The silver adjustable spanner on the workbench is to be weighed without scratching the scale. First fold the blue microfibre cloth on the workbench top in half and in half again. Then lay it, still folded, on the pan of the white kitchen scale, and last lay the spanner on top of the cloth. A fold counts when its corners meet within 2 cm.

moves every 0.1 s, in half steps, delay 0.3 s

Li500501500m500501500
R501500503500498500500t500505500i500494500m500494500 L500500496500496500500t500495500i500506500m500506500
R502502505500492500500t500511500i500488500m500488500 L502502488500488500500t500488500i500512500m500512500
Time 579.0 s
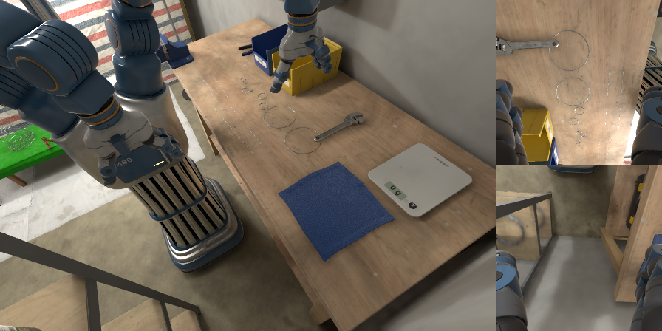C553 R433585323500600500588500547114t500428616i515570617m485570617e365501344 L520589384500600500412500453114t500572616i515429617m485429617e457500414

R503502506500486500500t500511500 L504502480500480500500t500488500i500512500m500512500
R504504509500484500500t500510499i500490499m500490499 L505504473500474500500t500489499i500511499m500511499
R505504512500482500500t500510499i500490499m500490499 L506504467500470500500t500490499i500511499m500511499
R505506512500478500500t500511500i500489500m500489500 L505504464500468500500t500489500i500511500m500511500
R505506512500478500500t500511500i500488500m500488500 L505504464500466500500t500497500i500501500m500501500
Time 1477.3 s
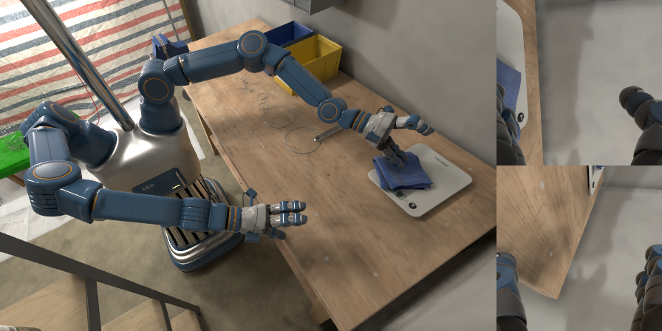C553 R504638306595532496532405499114t500429616i515571617m485570617e380595318 L587625350579506439505400497103t500549616i515424614m485423614e491595432

L498506499
L498506499
hold
L500502500500504500500
L499500497500508500500
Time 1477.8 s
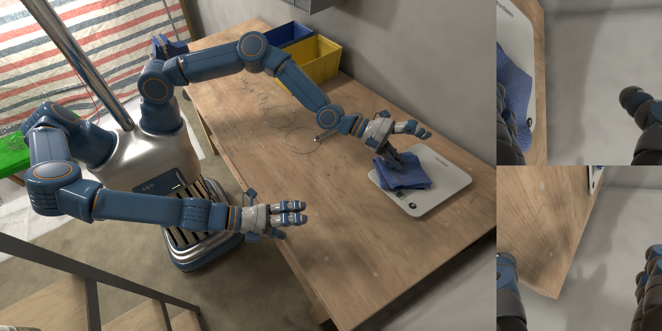C553 R504638306595532496532405499114t500429616i515571617m485570617e380595318 L587629350581507442506400496103t500549616i515424614m485423614e491597432

L498502495500512500500
L499502497500516500500
Re500500500 L501500498500516500500e499560524
L498500495500516500500
L498498495498516499500
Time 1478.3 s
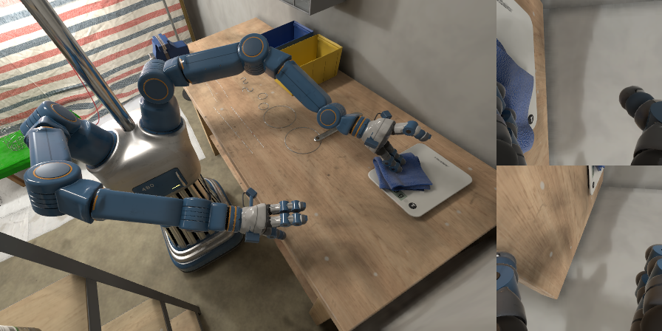C553 R504638306595532496532405499114t500429616i515571617m485570617e380595318 L587630350577507436505400495103t500549616i515424614m485424614e491602434

L501496498498514499500
L506502510500510500500
L504504509500512500500
L501500503500516500500
L498502499500518500500
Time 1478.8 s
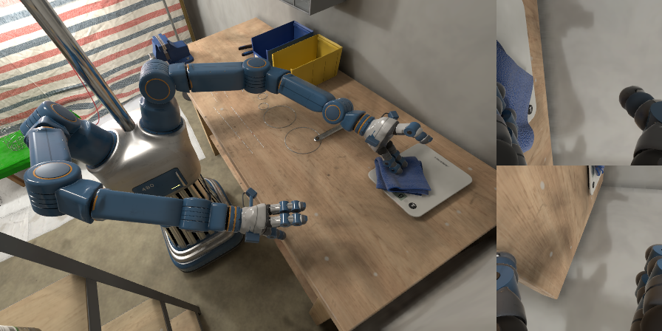C553 R504638306595532496532405499114t500429616i515571617m485570617e380595318 L587629348567507426505400495103t500549616i515424614m485424614e488627435

L499500497498518499500
L500500496498518499500
L500500496500514500500
L499500497500510500500
L498500499500506500500
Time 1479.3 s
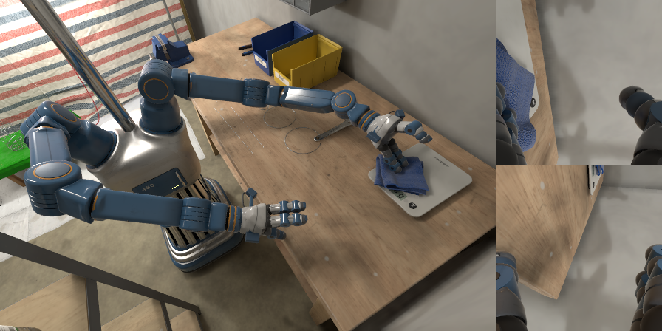C553 R504638306595532496532405499114t500429616i515571617m485570617e380595318 L587630349555507417504400494103t500549616i515424614m485424615e488631426

hold
L500498500
hold
hold
hold
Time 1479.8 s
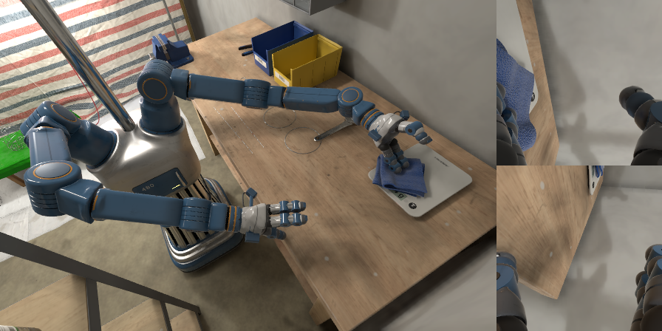C553 R504638306595532496532405499114t500429616i515571617m485570617e380595318 L587630348550507414504400494103t500549616i515424614m485424615e488629424

L500486500
L500472500
L498464499
L497460501502498501500
L495462502507490504500
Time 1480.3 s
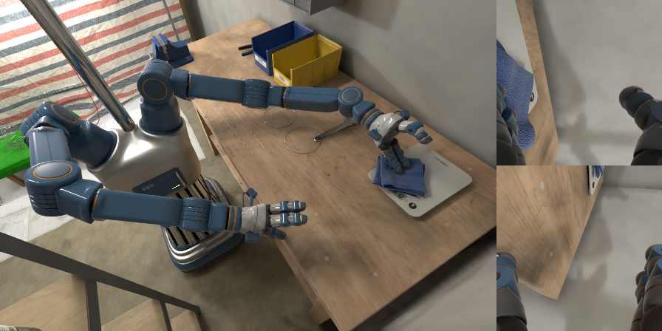C553 R504638306595532496532405499114t500429616i515571617m485570617e380595318 L587628348550507414504400494103t500549616i515424614m485424614e489628424

L486466501511484508500e505468555
L480474499515480510500e507438560
L478482495516480513500e505396555
Re502500501 L468494479513488514500e504368527
L474504482510492512500e495356497
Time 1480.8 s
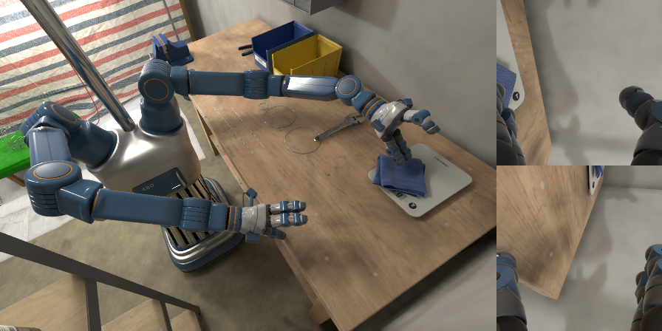C553 R504638306595532496532405499114t500429616i515571617m485570617e380595318 L585618348556515419509401488103t500549616i515424614m485423614e490618435

L494504508509488509500e486366479
R500498500 L503500520510486507500
L497500514509486509500
L489504503510484512500
L482506500514480516500
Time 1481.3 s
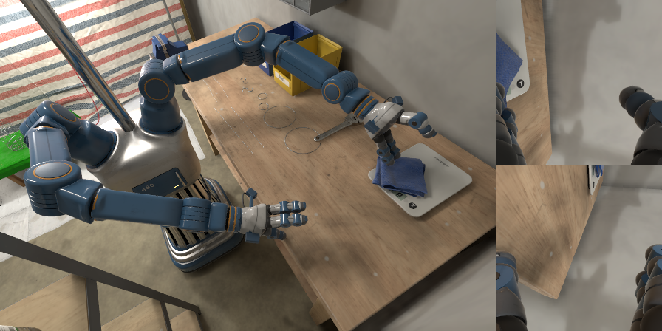C553 R504638306595532496532405499114t500429616i515571617m485570617e380595318 L581617347564528429520404480103t500549616i515424614m485423614e488585435

L479510500517478520500
L479512500517476523500
L478518500516476525500
L477518497516478525500
L477520497516478525500
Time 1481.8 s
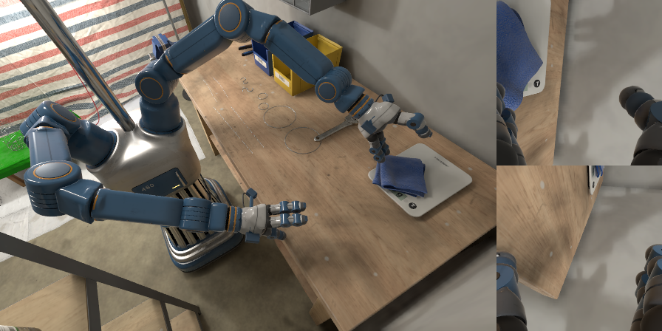C553 R504638306595532496532405499114t500429616i515571617m485570617e380595318 L577619347570545444537411474103t500549616i515424614m485423614e479563416

L475520496516478525500
L476518494516478522500
L477518492514480521500
L481514492513486518500
L485512494510490515500
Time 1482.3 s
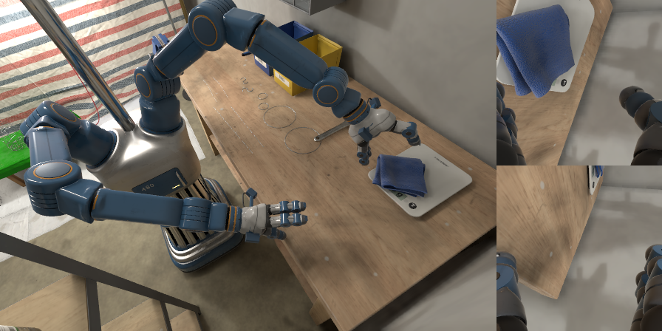C553 R504638306595532496532405499114t500429616i515571617m485570617e380595318 L571623347567566466561425474103t500549616i515424614m485423614e468558393

L490506497505494507500
L495502497
hold
L500502500502500501500
hold
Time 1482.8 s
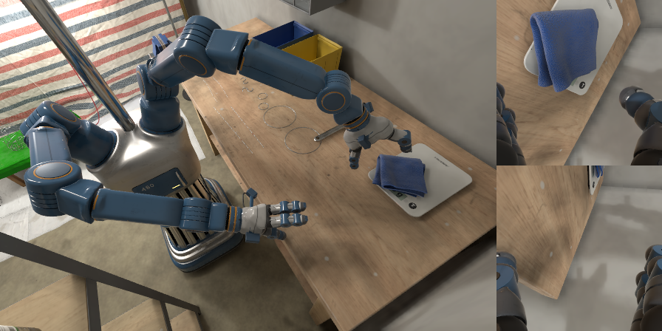C553 R504638306595532496532405499114t500429616i515571617m485570617e380595318 L567626346561576479572435476103t500549616i515424614m485423614e464562381

hold
hold
hold
hold
L499500502
hold
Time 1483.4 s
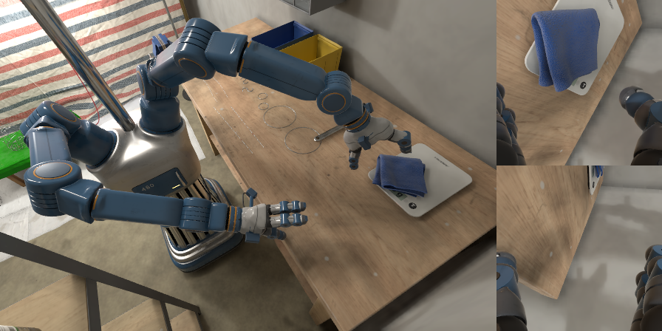C553 R504638306595532496532405499114t500429616i515571617m485570617e380595318 L567626346561577479572436475103t500549616i515424614m485423614e464563380

hold
Lt500503500i500501501
Lt500505500i500507503m500503501
Li500512505m500511505
Lt500503500i500512505m500512505
Li500505503m500505503
Li500505503m500505503
Li500505503m500505503
hold
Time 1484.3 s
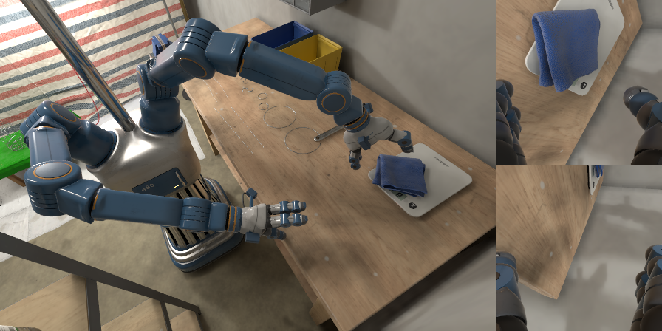C553 R504638306595532496532405499114t500429616i515571617m485570617e380595318 L567626346561577479572436475099t500554616i515433618m485432618e464563380

Li500505502m500505502
Li500505502m500505502
Li500505502m500505502
Li500505502m500505502
Li500505502m500505502
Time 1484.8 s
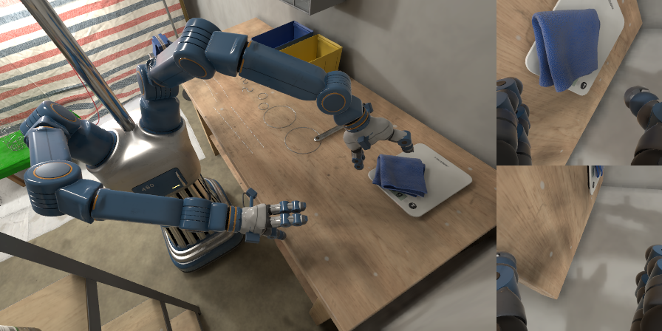C553 R504638306595532496532405499114t500429616i515571617m485570617e380595318 L567626346561577479572436475094t500554616i515438621m485437621e464563380

L497500501501500498500i500505502m500507502
L497506496505500496500i500505502m500508502
L497510492509498491500i500507502m500508502
L497516489515498485500i500508502m500509502
L497520485516500482500i500508501m500509501
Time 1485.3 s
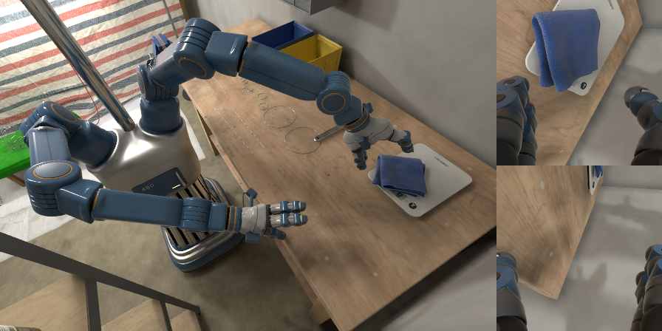C553 R504638306595532496532405499114t500429616i515571617m485570617e380595318 L567626346562576480572435475088t500554616i515444623m485443623e463563379

L497524485520498479500i500509501m500509501
L495526484520498479500i500507501m500507501
L496528482519500481500i500506501m500506501
L499530488516498483500i500506501m500506501
L502532492508498489500i500507500m500507500
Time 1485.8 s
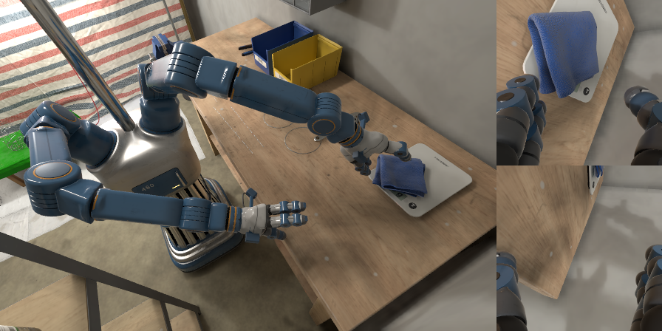C553 R504638306595532496532405499114t500429616i515571617m485570617e380595318 L567632342573568492562429465077t500554616i515454625m485455625e454574364

L503532495505500494500i500508500m500508500
L505528498i500510500m500510500
L504524500i500510499m500510499
L502514501i500510499m500509499
Li500508499m500508499
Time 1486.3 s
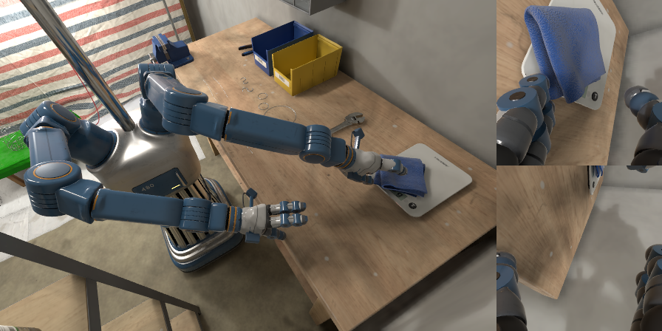C553 R504638306595532496532405499114t500429616i515571617m485570617e380595318 L567640339580560499554427458066t500554616i515465626m485465626e451587357

L497500501i500506499m500507499
Li500508498m500508498
Li500508498m500508498
Lm500508498
Li500505499
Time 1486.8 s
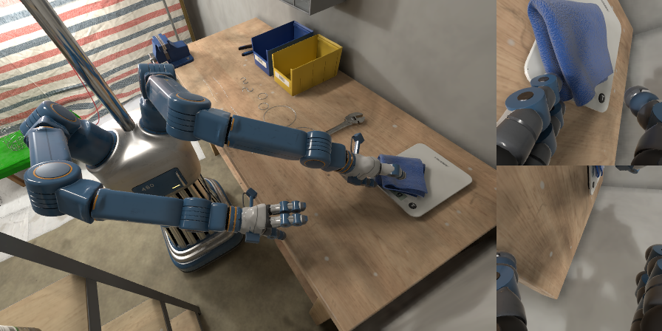C553 R504638306595532496532405499114t500429616i515571617m485570617e380595318 L567643339580560499554427458055t500554616i515476625m485476625e451588356

Li500505499m500505499
L495494502i500505499m500507498
L484486505498498499500i500507498m500508497e482490491
L479482505493494501500i500508497m500508497e473494486
L484486501488490501500i500507497e476508485
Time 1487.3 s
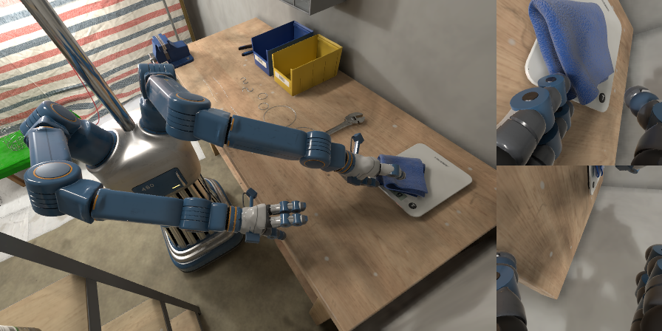C553 R504638306595532496532405499114t500429616i515571617m485570617e380595318 L567643339580560499554427458047t500554616i515484623m485485622e451588356

L492496498483486502500i500505498e485526485
L499502502478480502500e486564479
L502500501479480500500e483610477
L498500490487490500500e488602485
Re500500500 L497502489e496552495
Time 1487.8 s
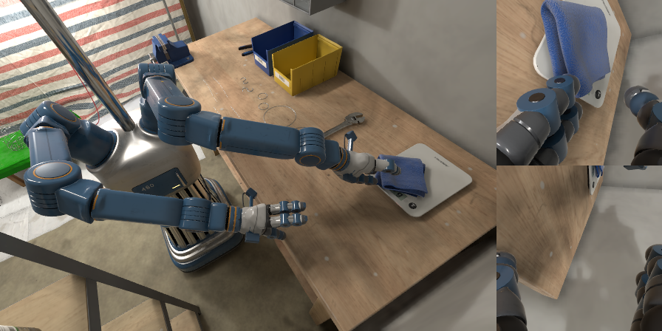C553 R504638306595532496532405499114t500429616i515571617m485570617e380595318 L564640340579561499558424472039t500554616i515492620m485493619e445594352

L499498497e500514500
hold
L499500502
hold
L496488503
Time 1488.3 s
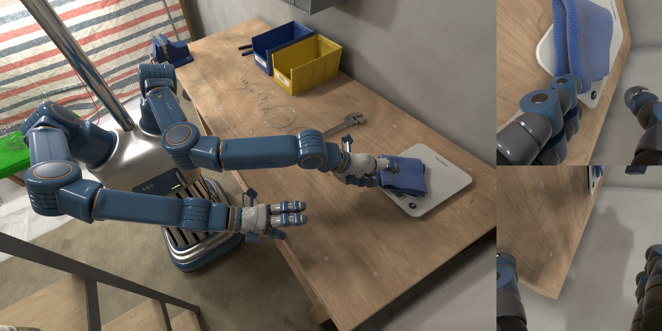C553 R504637306595532496532405499114t500429616i515571617m485570617e380595318 L563640338579561500560422482038t500554616i515493619m485493619e444607350

L491468504
L486444506
L481424506e483458493
L477416508e483460493
L476416508e482456495
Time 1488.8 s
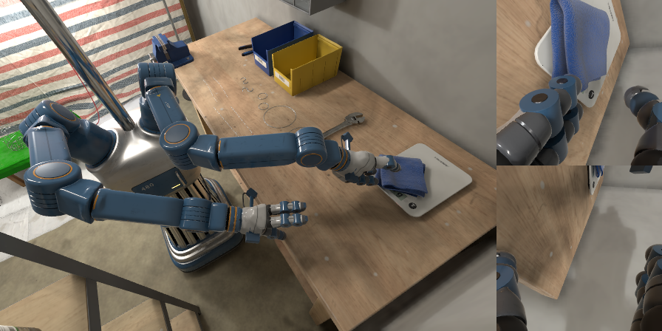C553 R504638306595532496532405499114t500429616i515571617m485570617e380595318 L562636339579561500560422482038t500554616i515493619m485493619e442603349

L481426506e488460498
L486448504e491476500
L494468503e497484501
Le497494501
hold
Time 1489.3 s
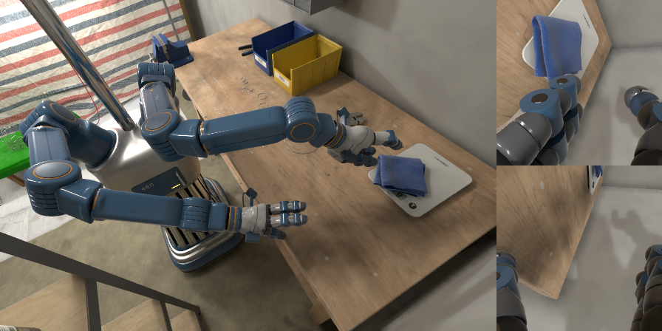C553 R504638306595532496532405499114t500429616i515571617m485570617e380595318 L557615340579561500560422482038t500554616i515493619m485493619e437593348

hold
hold
L501498503504502500500
L503494508511504497500
L505490516519504494500
L508486523526504493500e502498501
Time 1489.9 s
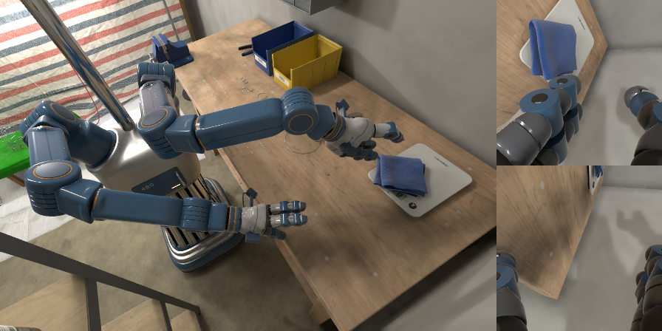C553 R504638306595532496532405499114t500429616i515571617m485570617e380595318 L556613341579561500560422481038t500554616i515493619m485493619e437592349

L511480526534506491500e502496501
L512474529542510488500
L514470530551512489500e500502500
L515464531558512488500e497498501
L515456531566514487500
